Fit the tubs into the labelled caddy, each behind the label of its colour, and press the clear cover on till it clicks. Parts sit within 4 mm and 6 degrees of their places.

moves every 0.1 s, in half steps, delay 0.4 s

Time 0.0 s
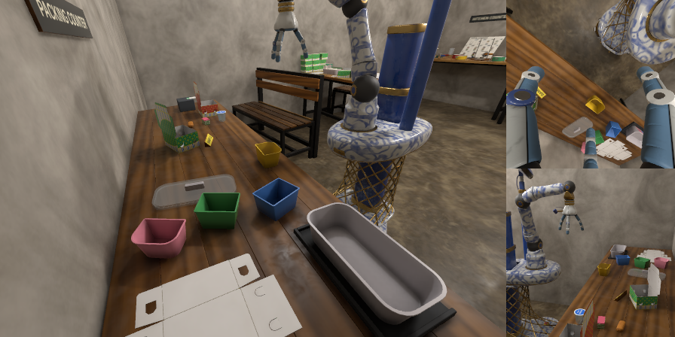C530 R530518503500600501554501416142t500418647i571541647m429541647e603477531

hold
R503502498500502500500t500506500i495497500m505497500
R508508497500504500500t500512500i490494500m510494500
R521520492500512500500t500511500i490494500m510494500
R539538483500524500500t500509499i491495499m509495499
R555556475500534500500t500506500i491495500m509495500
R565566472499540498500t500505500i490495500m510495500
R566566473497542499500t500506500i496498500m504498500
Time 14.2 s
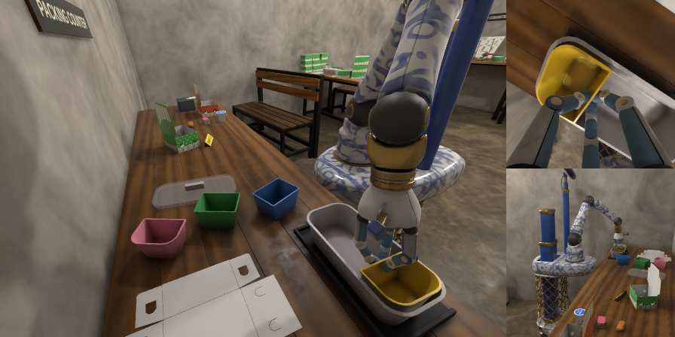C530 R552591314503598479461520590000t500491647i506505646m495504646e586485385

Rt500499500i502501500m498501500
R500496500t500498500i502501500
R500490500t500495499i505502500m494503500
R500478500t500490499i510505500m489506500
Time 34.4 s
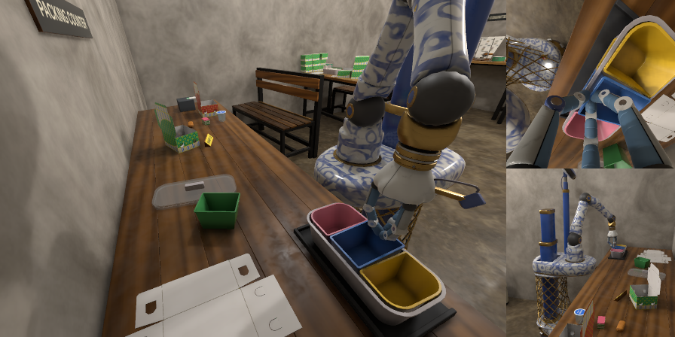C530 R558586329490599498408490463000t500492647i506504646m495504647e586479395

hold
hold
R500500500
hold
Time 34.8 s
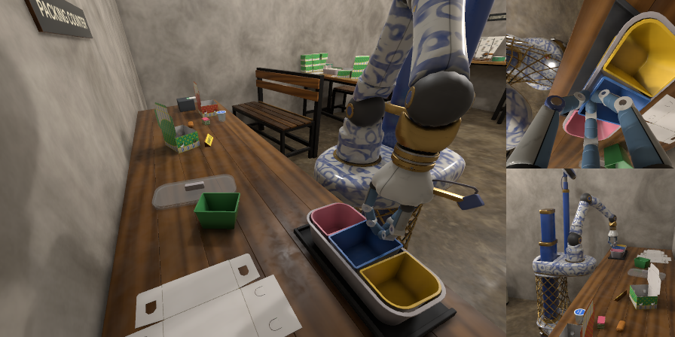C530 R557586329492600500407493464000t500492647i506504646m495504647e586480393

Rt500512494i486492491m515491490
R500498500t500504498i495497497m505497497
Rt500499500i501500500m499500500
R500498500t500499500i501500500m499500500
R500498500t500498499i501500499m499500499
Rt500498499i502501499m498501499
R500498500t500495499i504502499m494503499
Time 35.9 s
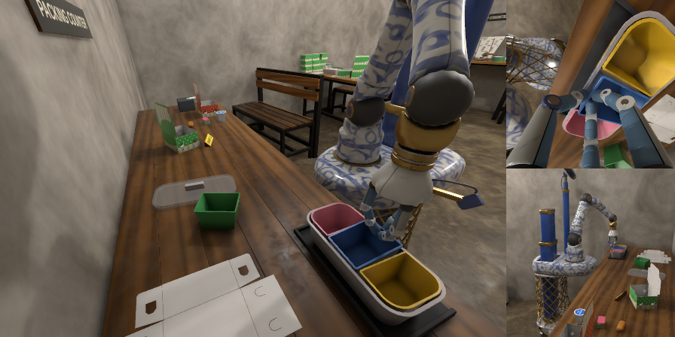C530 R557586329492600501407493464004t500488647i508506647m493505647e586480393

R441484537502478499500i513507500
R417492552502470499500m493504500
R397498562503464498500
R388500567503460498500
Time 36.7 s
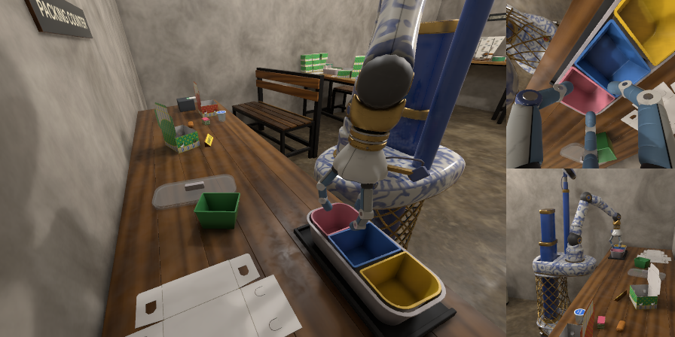C530 R540581339494600501417495444060t500462646i533519646m468519647e579477400

R385500569504458500500
R387500568503458501500e448518488
R387500568502458499500
R385498569502458499500
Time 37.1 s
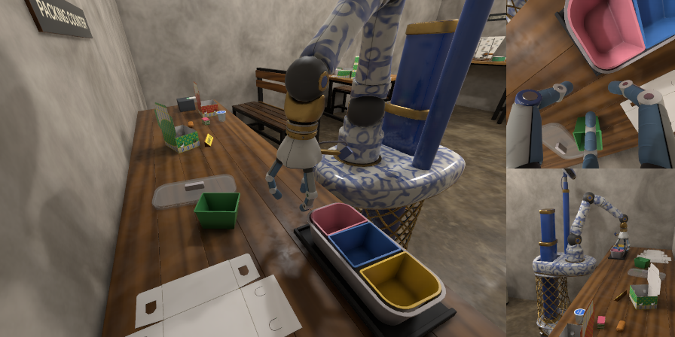C530 R518581352495600500435497424060t500462646i533519646m467519647e570478402

R385498569502458499500
R387500568500458500500
R388500567500460500500
R392500565500462500500
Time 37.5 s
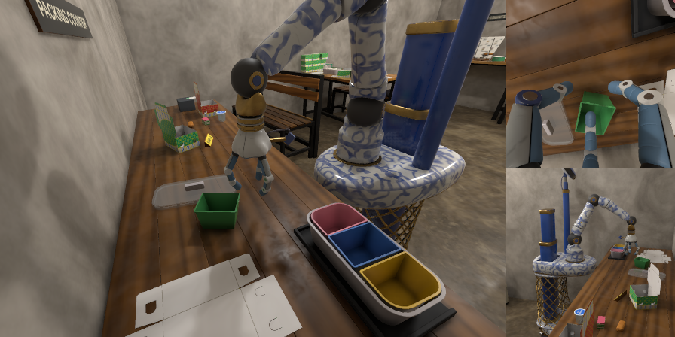C530 R491581369498600500465499406060t500462646i533519646m467519647e558481401

R402500558500464500500
R419500548501470502500
R439500535501478502500
R458500524500484500500
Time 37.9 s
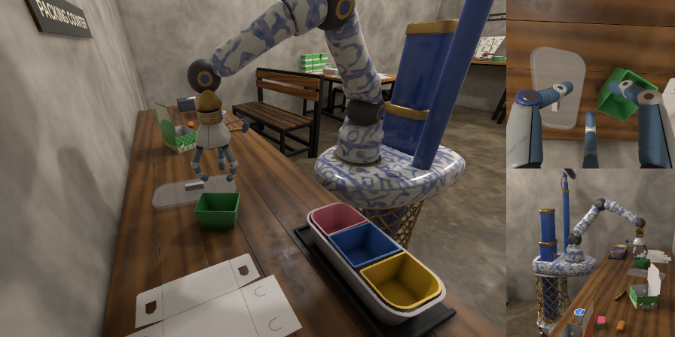C530 R466581384500600500495500400060t500462646i533519646m467519647e541489403

R475500513500490500500
R489498505
R497498502
hold
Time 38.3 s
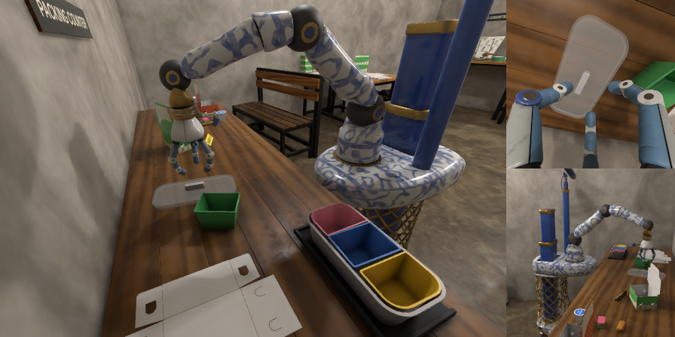C530 R449581395500600500517500401060t500462646i533519646m467519647e527499407

hold
hold
R501518497500498500500t500505500i496498500m504497500
R501538494
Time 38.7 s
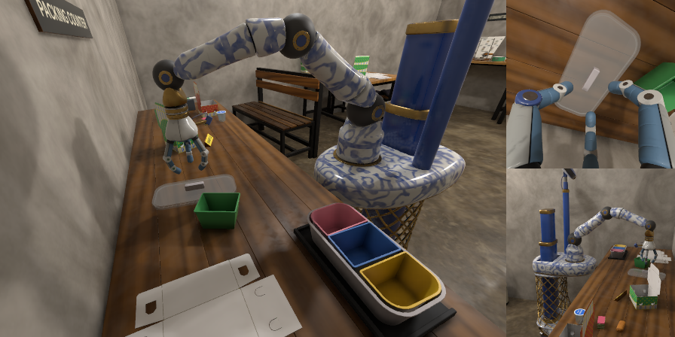C530 R445581397501600500521500402060t500462646i533519646m467519647e524502408

R501552494t500505500i496498500m504497500
R501556494t500505500i497498500m505498500
R500552496t500504500i497498500m505498500e493516488
R501542497t500504500i497498500m505498500
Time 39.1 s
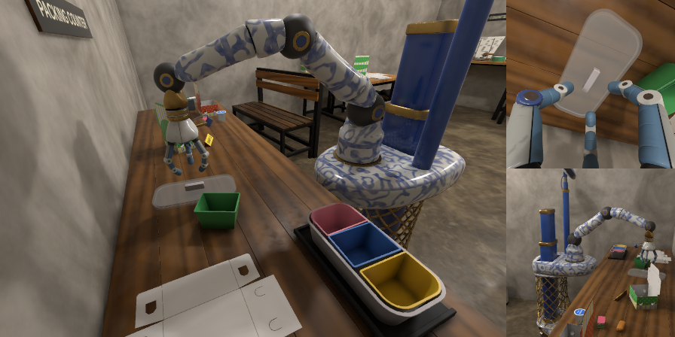C530 R445582397500600500522500402059t500463646i533519646m468518647e524502408

R502532499t500504500i497498500m504497500
R500522500t500504500i497498500m504497500
R500512500t500504500i497498500m504497500
R500502500t500504500i497498500m505498500
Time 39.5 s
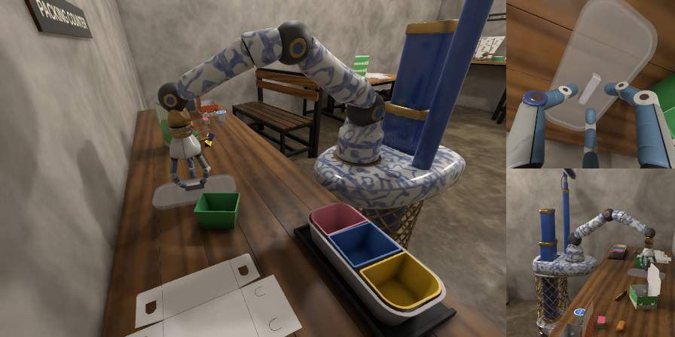C530 R445593395501600500522500402046t500470646i528516646m474515647e522505407

Rt500504500i497498500m505498500
Rt500504500i497498500m505497500
Rt500504500i497498500m504497500
Rt500504501i497498501m505497500
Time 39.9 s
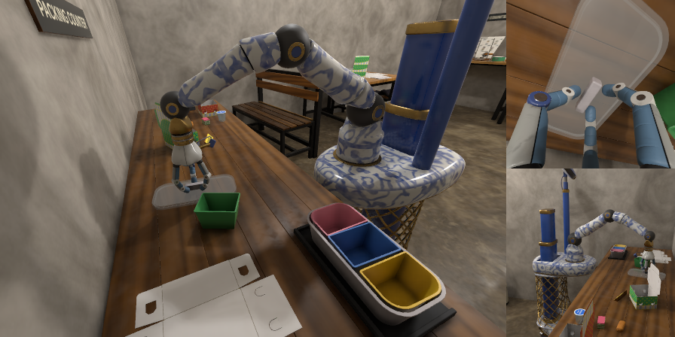C530 R445599395501600500522500402036t500475646i525514646m479512647e521507406

Rt500499500i497498500m505497499
Ri496498500m506496499
Rt500499499i495498500m506496499
Ri496498500m505496499
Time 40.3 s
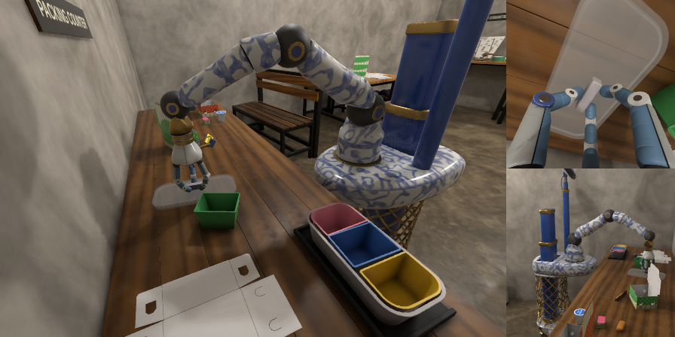C530 R445598395500600500522500402027t500479646i521512646m484510647e521507406

Ri496497500m500499499
Ri496497500
Ri496497500
Ri495497500
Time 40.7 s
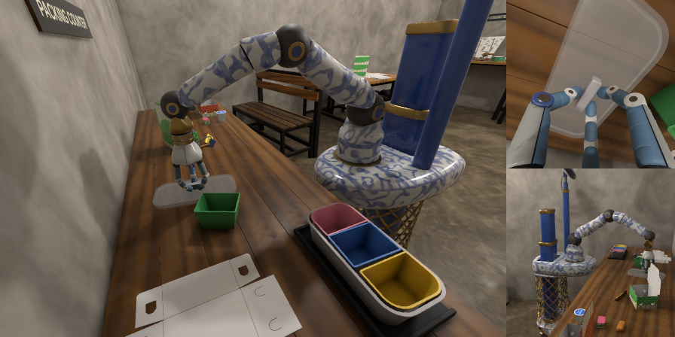C530 R445598395500600500522500402022t500478647i517510647m488508647e521507406

Ri495497500
Rt500501500i494497499
Ri494496499
Ri494495499
Rt500506498i493494495m506496497
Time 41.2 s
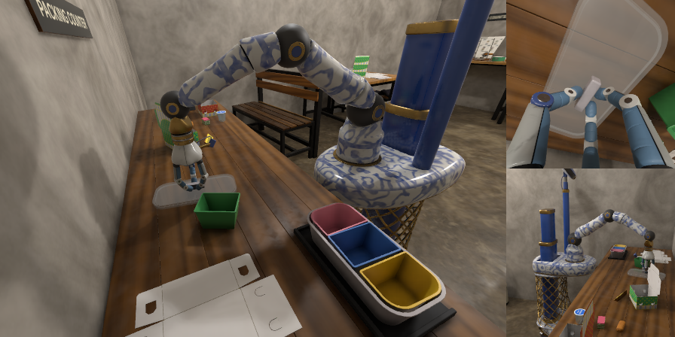C530 R445598395501600500522500402018t500478647i512507647m488508647e521507406

Rt500515493i483489487m516491490
Rt500523489i475484479m524486483
R500490500t500524488i476484479m522486484
R500476500m520487484
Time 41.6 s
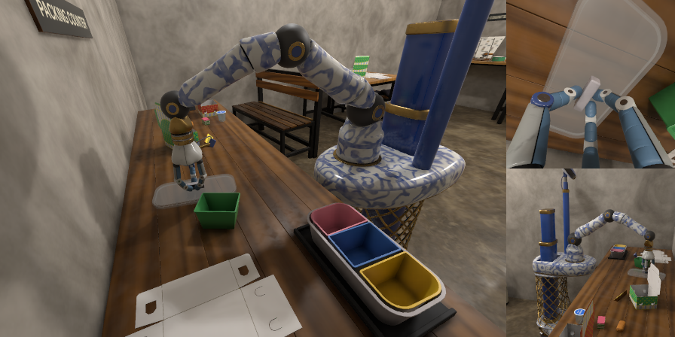C530 R445598395500600500522500402016t500477647i508506648m488507646e521507406

R505448497500502500500i478483480m521487483
R514424492500506500500
R535412476500514500500
R556420458500522500500
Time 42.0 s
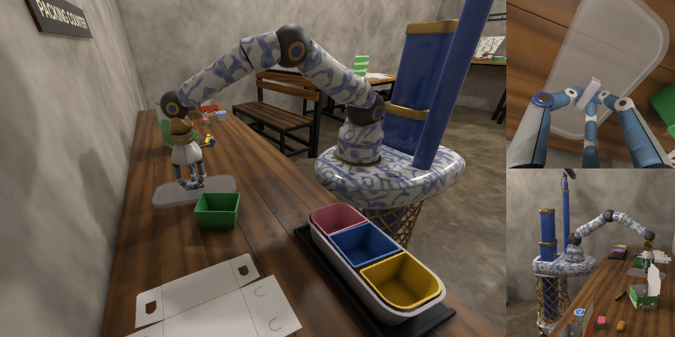C530 R445598395501600500522500402008t500479646i504505646m493505644e521507406

R581444441500532500500
R598468430500540500500
R608484424499544498500
R610494423499544498500e577464476
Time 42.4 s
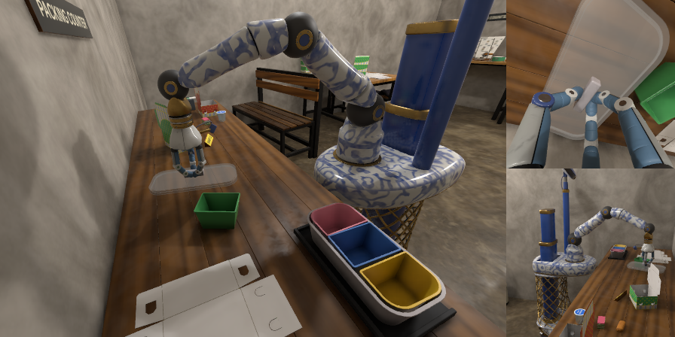C530 R447586394500600500519500402008t500479646i504505646m494505644e527500406

R608500424501544497500
R609500421501544497500
R605500423499544498500
R608500424499544498500t500523488i479482481
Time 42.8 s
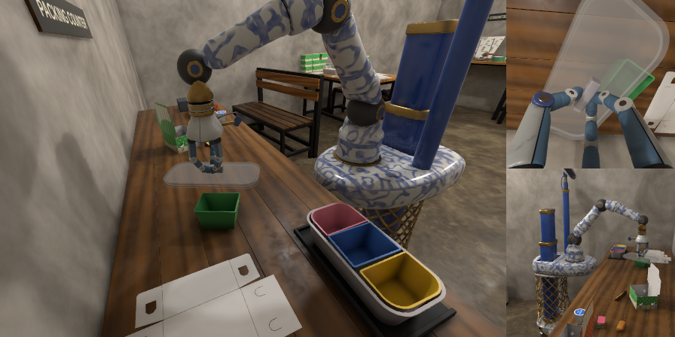C530 R468575379499600500490500400008t500479646i504505646m494505644e543488402

R610500423499544498500
R607500422501544497500
R605500423499542498500
R605500423499542498500
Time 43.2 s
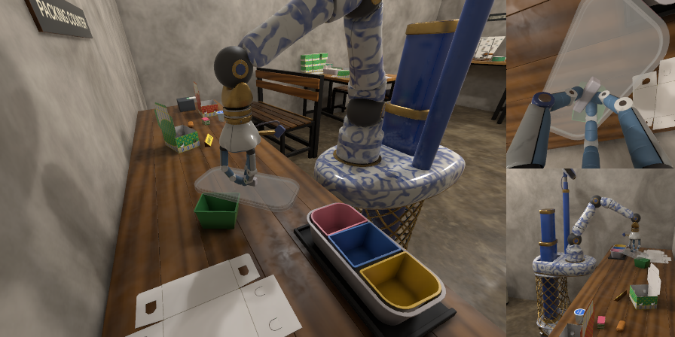C530 R491575362499600500459500409008t500479646i504505646m494505644e558482399

R605498426499544498500
R599498429499542498500e542504476
R589500435499538498500
R575500446499530498500
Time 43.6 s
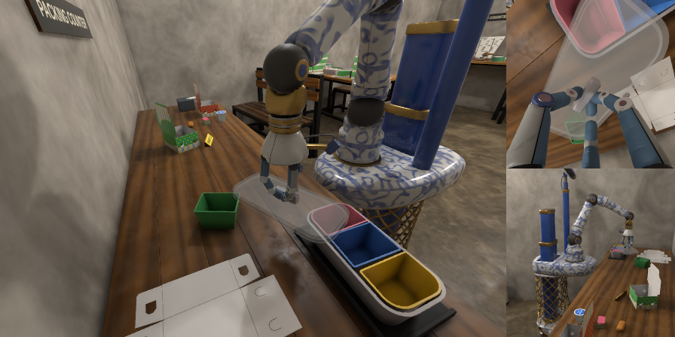C530 R514575345499600500432500427008t500479646i504505646m494505644e569480397

R555500459499524498500
R540498470499516498500
R523500484500510500500
R510498494i480482482
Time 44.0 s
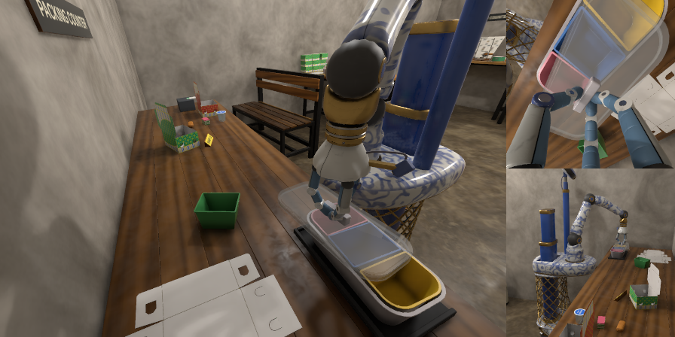C530 R533575332500600500415500447008t500479646i504505646m494505644e577481392

hold
hold
hold
R500504500500498496500
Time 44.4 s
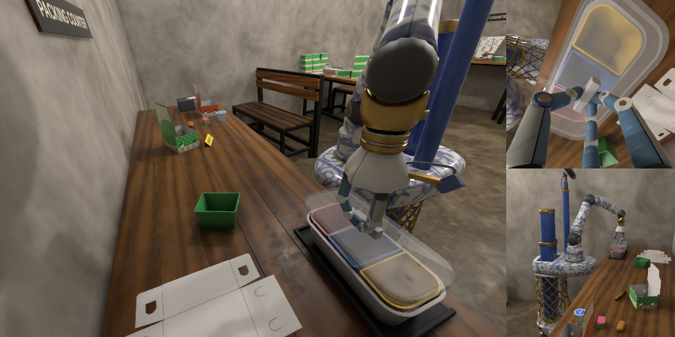C530 R544575323500600500408500461008t500479646i504505646m494505644e580482390

R500510500
R498518501500498496500
R498522501
R498524501501500497500
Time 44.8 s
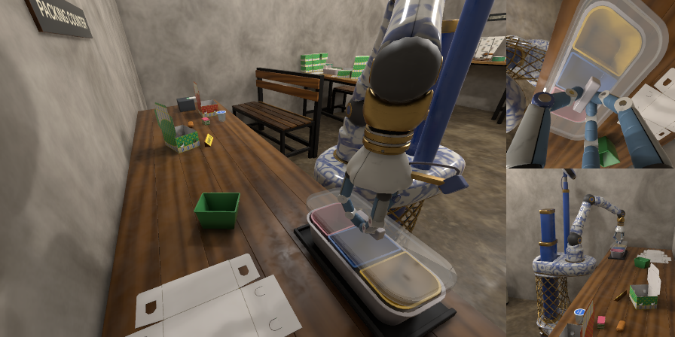C530 R545575323500600500407500462008t500479646i505505646m494505644e581482390

R500522500
R500516500t500524487i481481482
R500508500
hold
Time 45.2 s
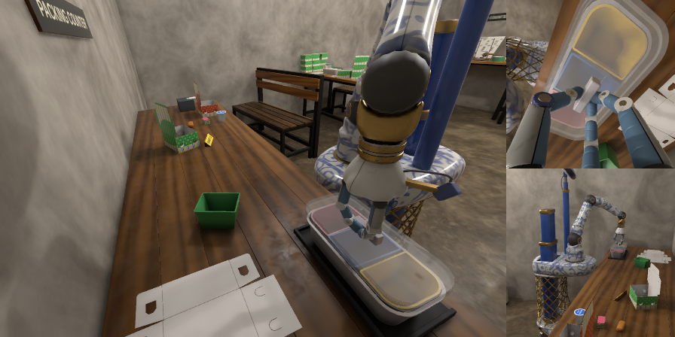C530 R545579323503600500408503461008t500479646i505505646m494505644e579483388

hold
hold
R501504502
R501512502
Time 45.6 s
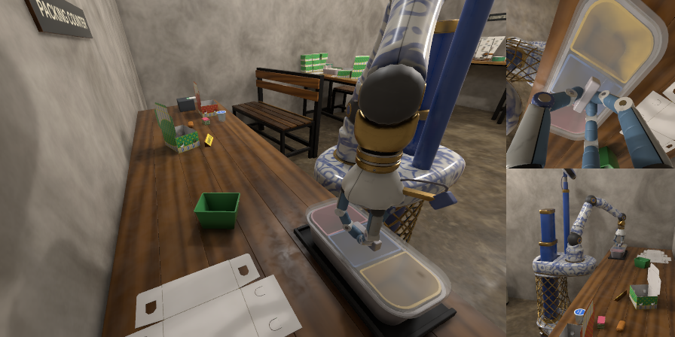C530 R545582323504600500408503461008t500479646i505505646m494505644e579484386

R500518500
R498522501
R498526501
R500530500t500522489i476484480m520487485
hold
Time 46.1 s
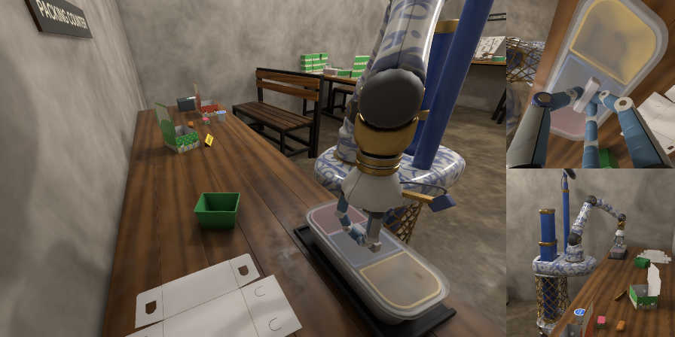C530 R545584323504600500408503461008t500479646i505505646m494505644e579484386

hold
hold
R497516499t500511495i487491491m510493493
R497506499t500501500i499500500m501500500
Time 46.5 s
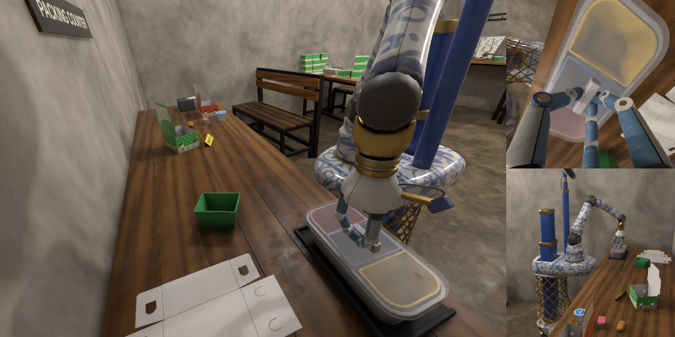C530 R545585323504600500408503461007t500480645i504506645m495506643e578484385

R498498501t500499500i501500500m500501500
R500492500500502500500t500499500i501501500m499501500
R500482500t500499499i501501499m499501499
R500470500t500498499i501501499m498501499
R501456502t500491500i511505500m488505501
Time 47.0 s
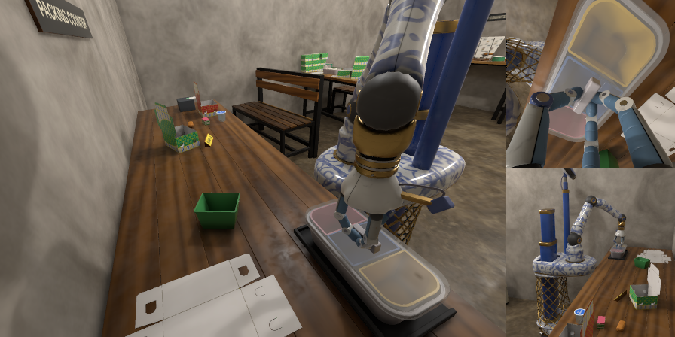C530 R545584323504600500408504461010t500478646i505506646m493506644e578484386

R504444502t500485501i521509501m482508503
R509430504t500483501i523511501m479510503
R516422507t500490501i517508501m485508502
R520422509t500497500
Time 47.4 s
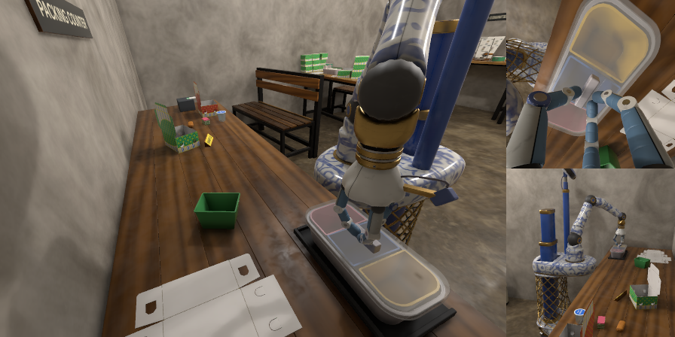C530 R545581323504600500408504462014t500476645i507507646m492508643e579483387

R522430510t500502500m496502500
R519444507t500503500m498501500
R516458507t500503500
R511472503
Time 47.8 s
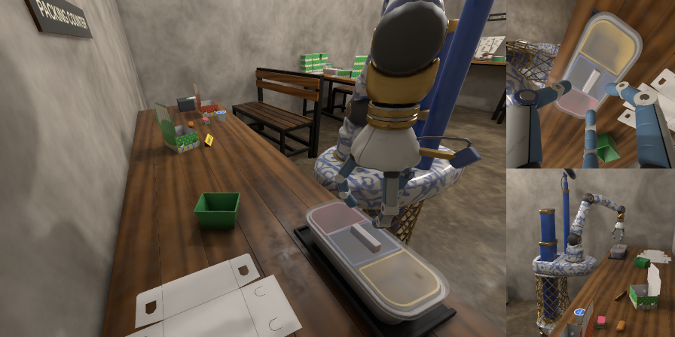C530 R547567324504600500408503462056t500459646i529518647m472517646e580480394

R507482503
hold
hold
R500500500
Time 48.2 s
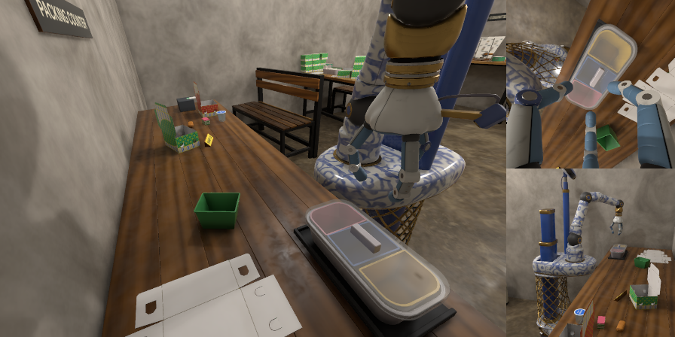C530 R551553326504600500408503462060t500462646i532519647m468519646e581477399

hold
hold
hold
hold
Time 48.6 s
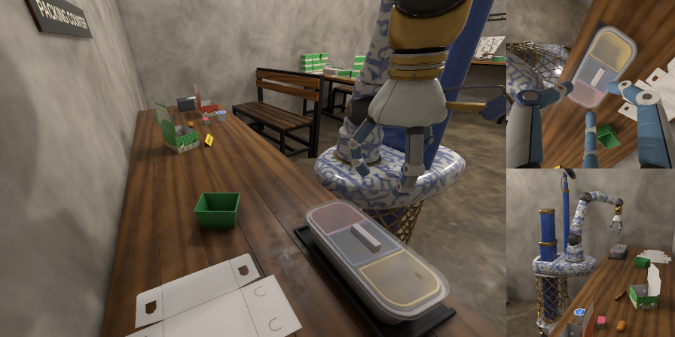C530 R552552326504600500408504462059t500462646i532519647m468519646e581477400

hold
hold
hold
hold
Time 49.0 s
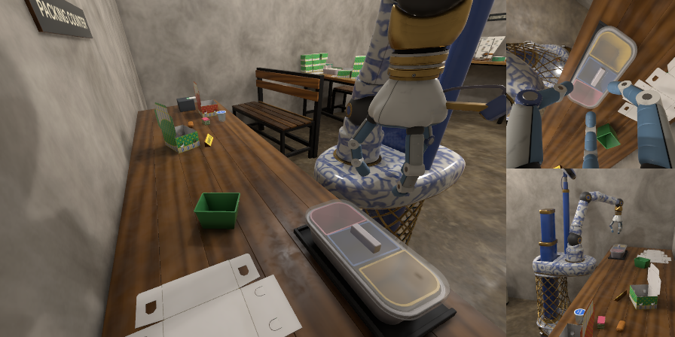C530 R552552326504600500408504462059t500462646i532519647m468519646e581477400

hold
hold
hold
hold
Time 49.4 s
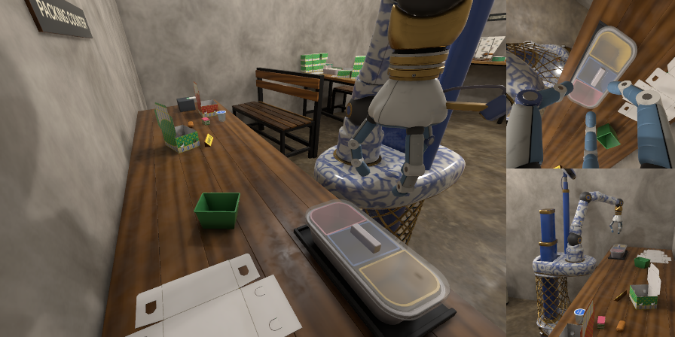C530 R552552326504600500408504462059t500462646i532519647m468519646e581477400

done
